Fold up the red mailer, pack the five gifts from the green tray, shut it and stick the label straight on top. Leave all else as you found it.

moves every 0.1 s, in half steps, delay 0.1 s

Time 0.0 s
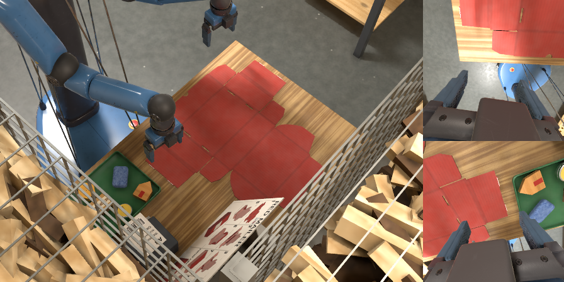C561 R478902469500600500424500435094e406851504 L517894572500600501424501435094e445862593

hold
B500504502
B501513506
B503525511
B504537516
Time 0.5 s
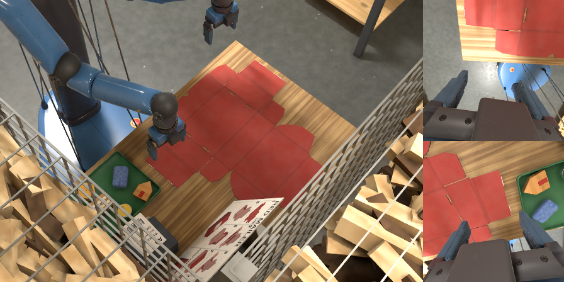C561 R481901471500600500425500434094e409851505 L519894575501600501425501434094e447862595

B504546521
B505551523
B505551523
B505549522
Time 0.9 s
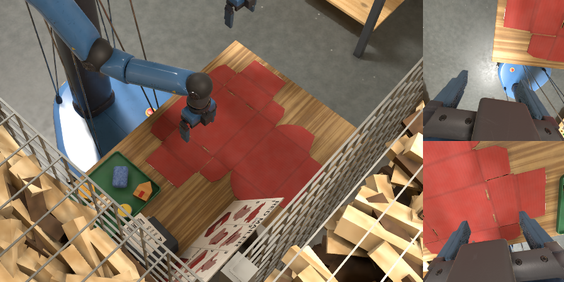C561 R506902490499600500429500429094e428851517 L537895596500600501429501430094e461862609

B504543520
B503535517
B502524512
B501512506
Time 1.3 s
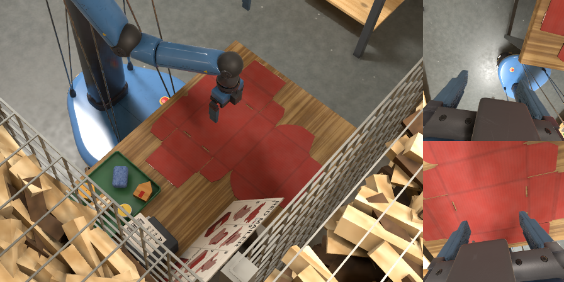C561 R525902507499600500433499426094e448851530 L550895615500600500433500426094e475862625

hold
hold
hold
hold
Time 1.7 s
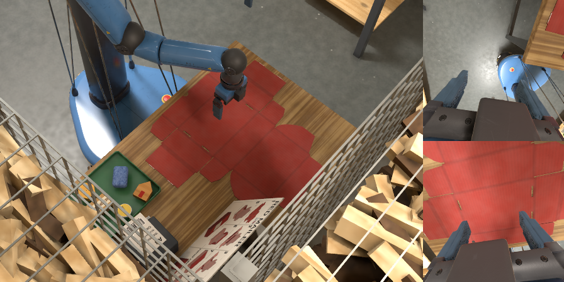C561 R526902508500600500434500425094e451851533 L550894616500600501433501425094e477862627

hold
R496506482500500500496 L511512460498500502496
R485512458502500498492 L516520412498500502492
R479514445 L517518394498500502500
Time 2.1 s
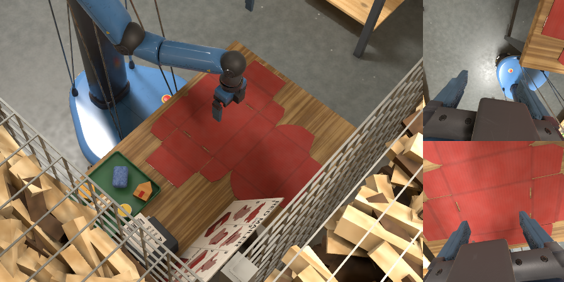C561 R526902506500600500434500425094e450851532 L552896610500600500433500425094e478862627

R479516443502500498493 L515514394498500502487
R483516446502500498500 L515516398498500502500
R487514450502500498495 L515520402496500502496
R489514452 L517522402
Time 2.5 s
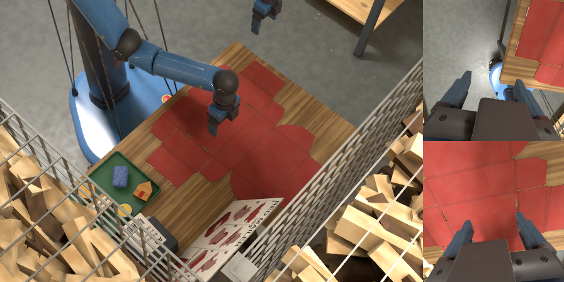C561 R522906493501600502434503425077e449851527 L556900587498600499433498425077e487862623

R485514454500500498496 L515522398496500502496
R485512452502500498500 L515522394496498502500
R487510450502500498496 L513520392496498502496
R487512450 L515520392496500502500
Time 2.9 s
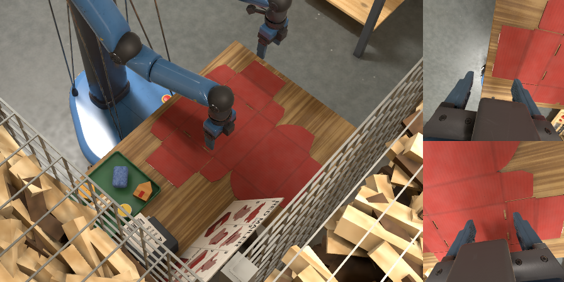C561 R519909482503600504434505425068e449849522 L560905565497600497434496425069e497860615

R483516452502500498496 L517524394496500502495
R483516450 L517524396496500502500
R485514450500498498495 L519522398496500502496
R483512448500498498500 L521522396
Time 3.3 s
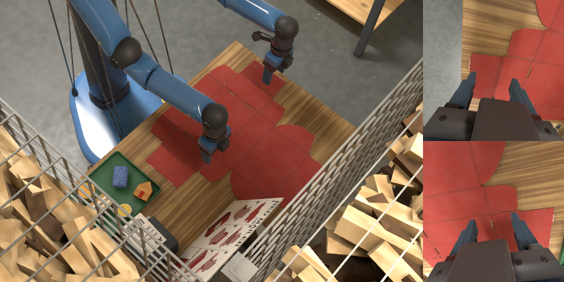C561 R516913471504600505434506425060e449847516 L563911542495600496434493425060e508854602

R483510450502500498500 L519520400498500502500
R491506470 L512510436
R496500490
hold
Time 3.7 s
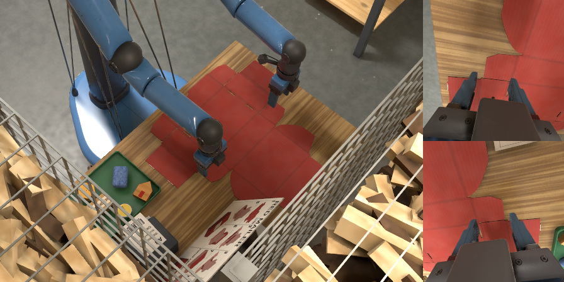C561 R513915462505600507434508425060e450844510 L567914525493600495434492425060e518844587

hold
L500498502
hold
hold
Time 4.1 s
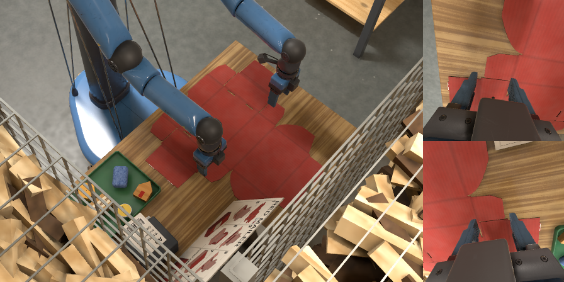C561 R513914463505600506434508425060e450844511 L567914526494600494434491425060e518844587

L500500498
hold
R500498502 L498498500
hold
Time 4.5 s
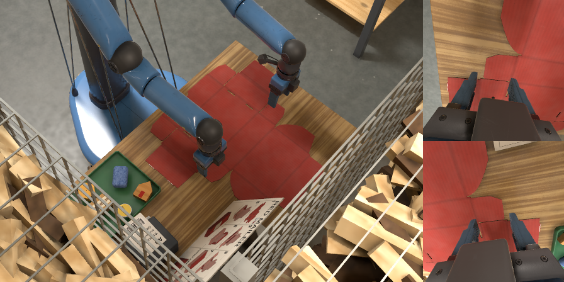C561 R513914463505600506434508425060e450844511 L567914525494600494434492425060e518844587

hold
R496534498502500498500 L496534496498500502500
R492568496 L494566492496500502500
R494564498 L494562494498500500500
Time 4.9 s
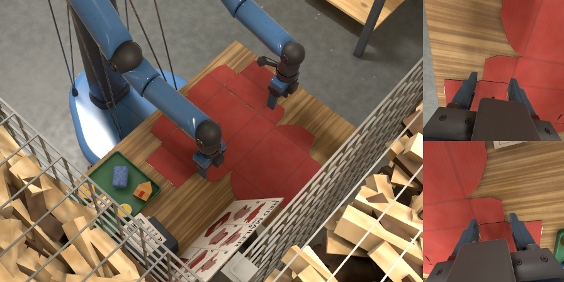C561 R513920463506600507435509425060e450844510 L566919525493600493434490425060e518844586

R500542502498500500500 L496540494502500498500
R504526506 L494524496
R506514508 L492512496
R508508510 L490510494
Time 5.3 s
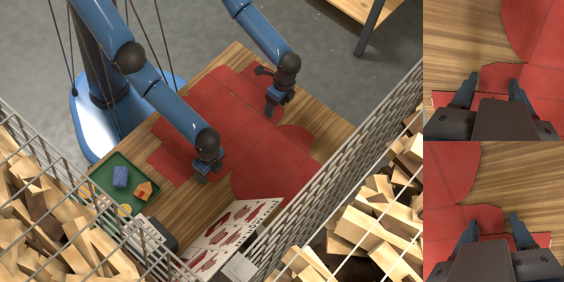C561 R513928463505600506434508425060e453841508 L565927523494600494434492425060e520840583

R510508514 L486510492
R512508514 L486510490
R510506514 L486508488
R508504510 L488504490
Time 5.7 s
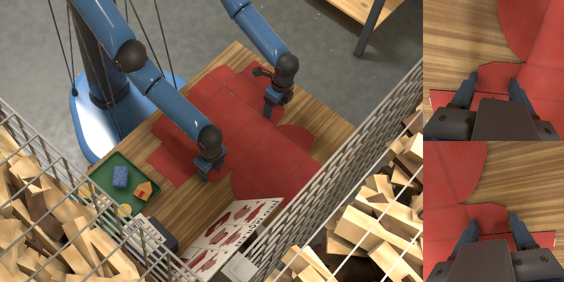C561 R514928465504600505435507425060e454841509 L564927522495600495434493425061e520840582

R504496504 L492498494
R504480504 L492482494
R508464508 L490464492
R512458516 L486456488
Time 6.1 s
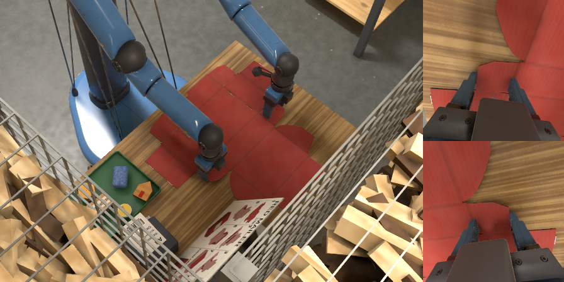C561 R514925464505600505434507425061e453842510 L564925522495600495434493425061e519841583

R513462520 L484458486
R512478516 L486476488
hold
hold
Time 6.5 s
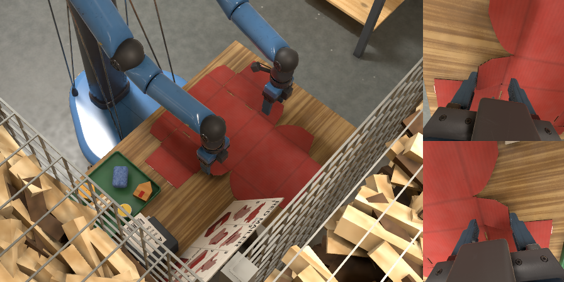C561 R516918467505600505434507425061e452844512 L562918520495600495434493425061e516843584

hold
hold
R492506494504500498500 L506506512496500504500
R482512482506500496500 L517510526
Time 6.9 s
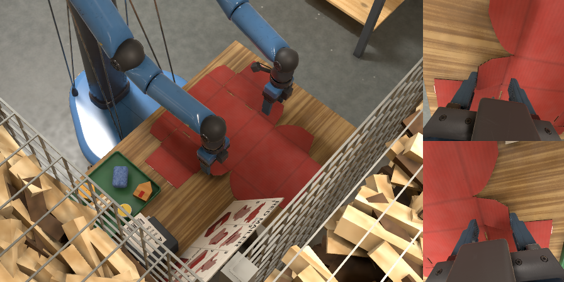C561 R516919466505600505434507425060e452844512 L562918520494600495434492425060e516843584

R481522479506500496500 L519522527496500504500
R486532488504500496500 L512532516494500504500
R492532494502500496500 L504534506496500504500
R498526500502500496500 L498528498496500502500
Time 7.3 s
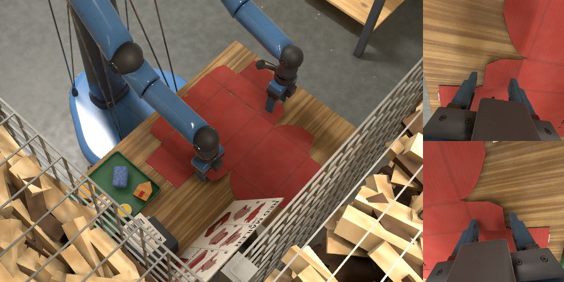C561 R512925463507599509435511425060e451843509 L566924525491599491434488425060e518844587

R508516508 L494516492
R514506514 L490508490500500500500
R514502514 L488504488
R510502510 L490502488
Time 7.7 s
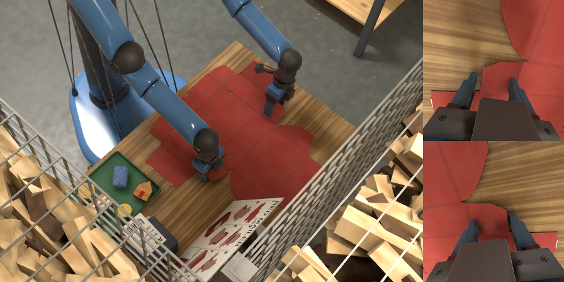C561 R514927465508599509435513425060e452841508 L564926523491599490434487426060e520842585

R506502506 L492502488
R506500508502500498500 L492498488498500502500
R508484508 L490482486496500504500
R510464512506500496500 L486466486494500504500
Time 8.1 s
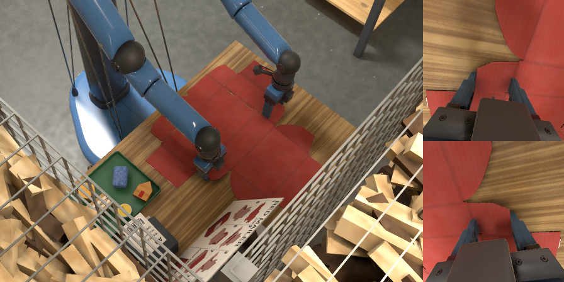C561 R515927466508599509435513425061e452842509 L564926522491599491435487425061e519841584

R517456520508500492500 L480458481492500508500
R523460529510500490500 L473462475490500510500
R531470535512500488500 L467470465488502512500
R535480537512500490500 L465480459488502512500
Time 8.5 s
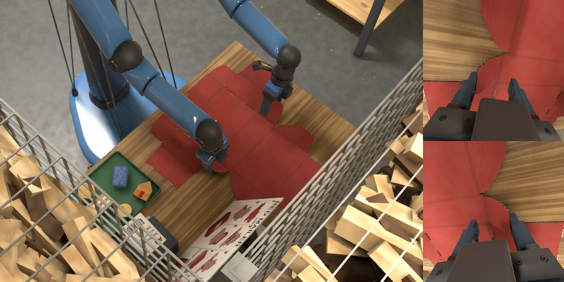C561 R518918470513598514435519426060e450844511 L560917518487598485435480426060e517844586

R537488543512500490500 L463490457488500510500
R537494543512500490500 L461496459488500510500
R533506541512500488500 L461506461488500512500
R531510533514500486500 L467512461486500514500
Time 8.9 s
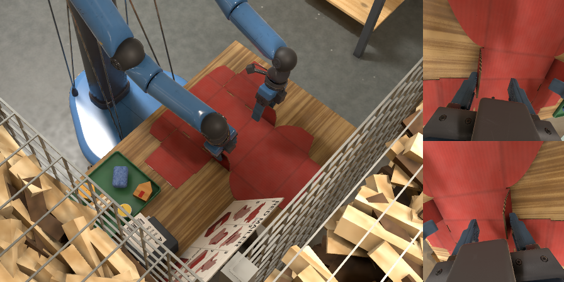C561 R526915479520595523437530428060e452844513 L552915509479595477437469429060e516843584

R525518527514500488500 L475514467488500514500
R521526523510500490500 L481524475490500510500
R516536518 L484536484492500506500
R512538512 L490536492498500502500
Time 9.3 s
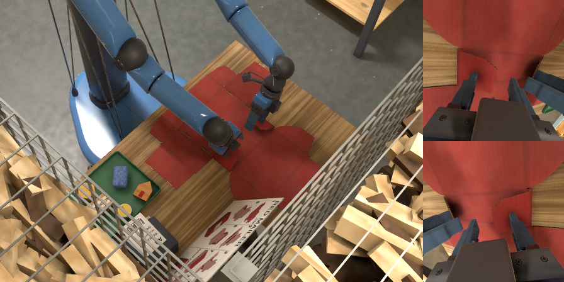C561 R531920485527591531440541432060e453843512 L547919502472591469440458432060e517841581

R500502502496500504500 L502502504504500496500
R486466490492500508500 L514466514508500490500
R473460471486500514500 L527460527514500486500
R463468463479500519500 L533470541521500481500
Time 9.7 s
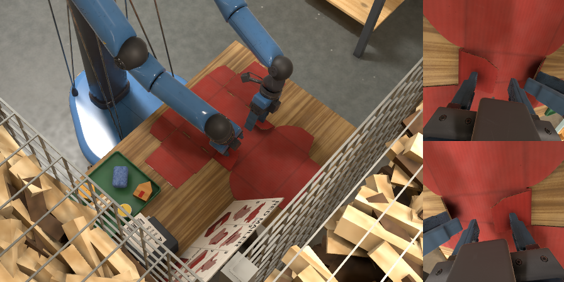C561 R530919484523594527438535430060e454843513 L548917504476593473438464430060e516841581

R453486475477500521500 L523486553525500479500
R442504493477500521500 L502500560525500479500
R430508516482500516500 L474504571518500484500
R421504536490500510500 L452504579510500490500
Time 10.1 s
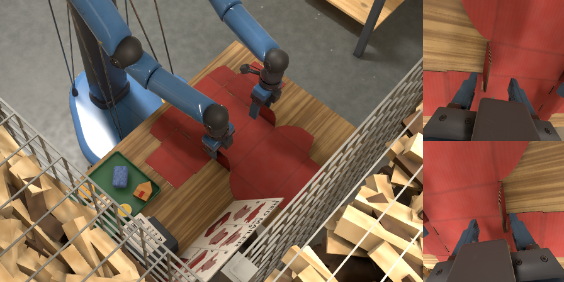C561 R519917480509599511435514426060e450847518 L551916516490599490434486426060e511846585

R415502546494500506500 L444504585
R411500544 L446504587504500498500
R409502540 L454504587
R405504534 L458506587
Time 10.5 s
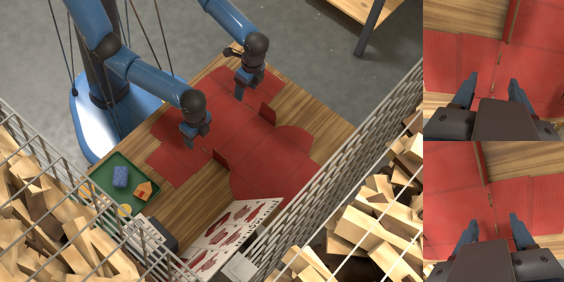C561 R500917489506600506434509425060e433857529 L539916534494600493434491426060e498857602

R405504530 L462506587
R407506528 L462508585500500500500
R413522532 L460520579
R425534534 L460530567
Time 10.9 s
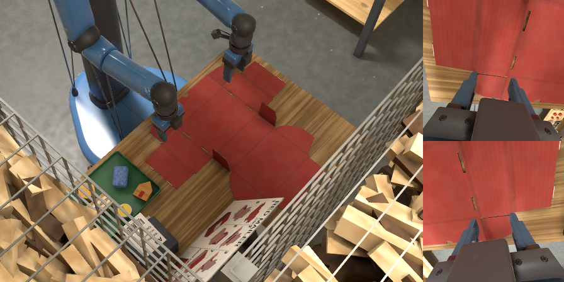C561 R479919495506600506434509425060e416862541 L530918553494600493434491425060e487861619

R457526521 L475522539
R488510506
R500502500500500502500
L502500498
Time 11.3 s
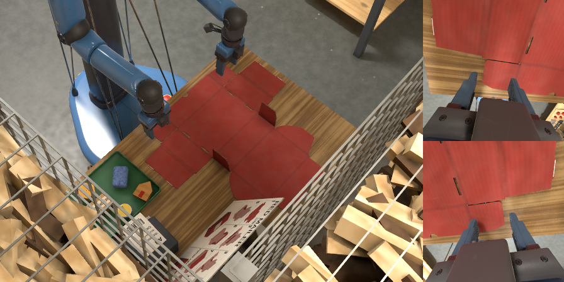C561 R471923499506600506434509425060e407862547 L525922560494600493434491426060e480862627

R502502500 L500502500
R504516502 L498518500
R506530502 L498532496
R508526504500502500500 L498528494
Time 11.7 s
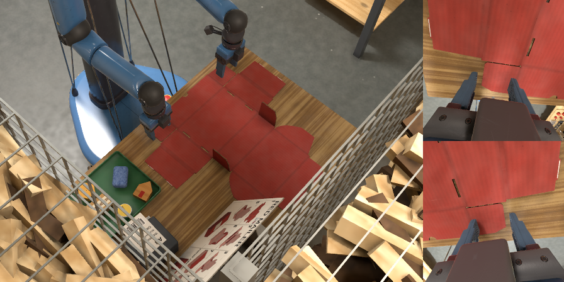C561 R472926499505600506434508425060e408862547 L525925560494600494434491425060e480862627

R508514506 L496516492
R510506506 L494508490
R512506510 L490508488500502500500
R512508510 L488508486
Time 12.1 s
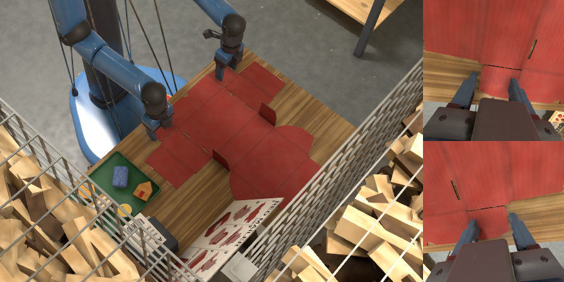C561 R473928500504600505433507426060e408862546 L524927559495600495434493425061e481862626

R510506508 L490506488
R508504508 L494504490
R506498506 L496498494
R508484508 L496482492
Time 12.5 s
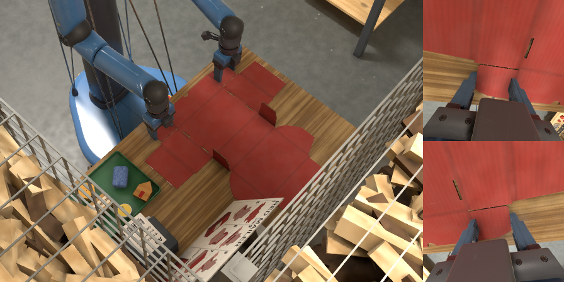C561 R474928500504600504433506426061e408862546 L524927558496600496434494425061e481862625

R510466510 L494464490
R514458514 L488456486
R516460516 L484460484
R514476514 L486476488
